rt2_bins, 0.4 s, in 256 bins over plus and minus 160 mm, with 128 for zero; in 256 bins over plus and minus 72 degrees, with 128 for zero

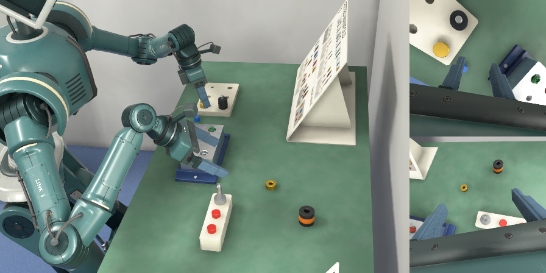R 467 -265 1035, 76 9 -64, 11 -99 0, 110. L 446 142 939, 23 -7 -97, 17 -98 12, 43. Base. Camera 460 -1263 1799, -1 82 -58, 100 -4 -8

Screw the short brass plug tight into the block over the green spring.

0 128 128 128 128 128 128 0 127 163 121 132 144 150 155 128 128 128
